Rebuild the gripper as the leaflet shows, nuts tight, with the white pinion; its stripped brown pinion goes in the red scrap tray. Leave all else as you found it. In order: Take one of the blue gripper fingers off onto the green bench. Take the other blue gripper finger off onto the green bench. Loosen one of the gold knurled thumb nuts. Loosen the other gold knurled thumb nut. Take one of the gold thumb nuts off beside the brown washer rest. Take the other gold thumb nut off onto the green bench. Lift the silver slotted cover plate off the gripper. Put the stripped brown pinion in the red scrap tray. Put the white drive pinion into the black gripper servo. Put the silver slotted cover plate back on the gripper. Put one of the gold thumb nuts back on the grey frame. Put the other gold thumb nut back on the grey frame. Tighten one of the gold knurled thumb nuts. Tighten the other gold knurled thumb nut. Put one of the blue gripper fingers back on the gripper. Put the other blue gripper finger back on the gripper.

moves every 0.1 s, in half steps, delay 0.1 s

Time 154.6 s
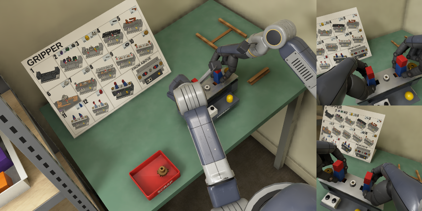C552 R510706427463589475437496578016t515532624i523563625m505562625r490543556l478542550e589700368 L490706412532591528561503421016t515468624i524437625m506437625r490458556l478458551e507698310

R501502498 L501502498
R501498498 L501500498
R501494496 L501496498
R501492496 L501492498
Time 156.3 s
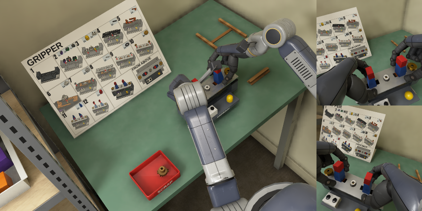C552 R510705427464589474437497578038t515521624i524574626m506574626r490541559l478540554e588700368 L490705412532591527561502421038t515480624i524426626m506427626r490460559l478460553e507698310

R510422503t500490500i500510500m500510499r500499505l501499504 L495422490t500510500i500490500m500490500r500500502l501501504
R517410505t500498500i500502500m500502499r500499505 L493408483t500502500i500498500m500498500r500500502l501501504
R541418509t500491500i500509500m500509500 L482416463t500509500i500492500m500491500r500500502
R568436511t500497500i500502500m500502500 L471436438t500502500i500498500m500498500r500500502
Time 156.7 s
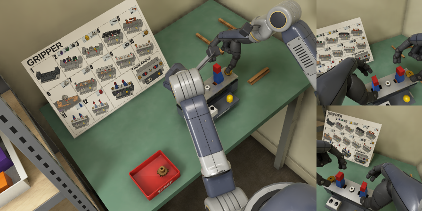C552 R512690428464589474437497578051t515514624i524580626m506580625r490540565l479539559e584696375 L489690410532591528561503421050t515486625i524420626m506420626r490460563l479461558e504694317

R585452510t500489500i500510500m500510500 L464454422t500510500i500490500m500490500r500500502
R591464510t500497500i500502500m500503500 L464466415t500503500i500497500m500498500r500500502
R582476511t500490500i500510500m500510500 L467476425t500510500i500490500m500490500
R564484510 L474484442t500508499i500493499m500492499
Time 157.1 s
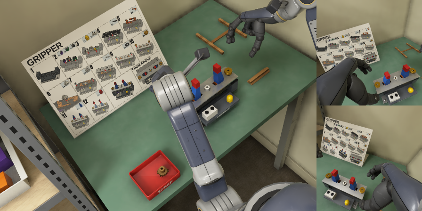C552 R530678431463589474438497578066t514506625i524588626m507588625r490540566l479539559e586694381 L481678395532591528562503421064t515493625i524413626m506413626r490460565l479461559e500694315

R534492505 L485490468
R510498501 L495496490t500503500
Li500499500
L501500498
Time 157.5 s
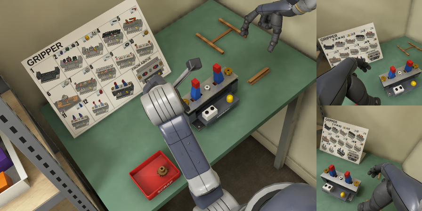C552 R539676432464589474437497578079t514500625i524594626m507594625r490540566l479539559e589693382 L478676387532591527561502421079t515500624i524406625m506406625r490460566l479461559e499694314

hold
hold
hold
hold
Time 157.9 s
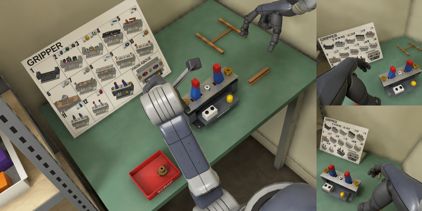C552 R538676432464589474437497578080t514499624i524594626m507594625r490540566l479539559e589693383 L478676387532591527561502421080t515500625i524406625m506405625r490460566l479461559e499694314

hold
hold
hold
hold
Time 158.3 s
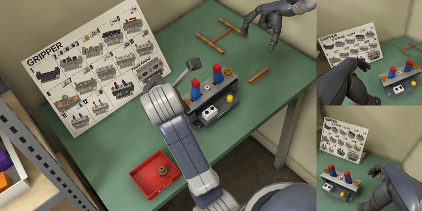C552 R538676432464589474437497578080t514499624i524594626m507594625r490540566l479539559e589693383 L478676387532591527561502421080t515500625i524406625m506405625r490460566l479461559e499694314

done
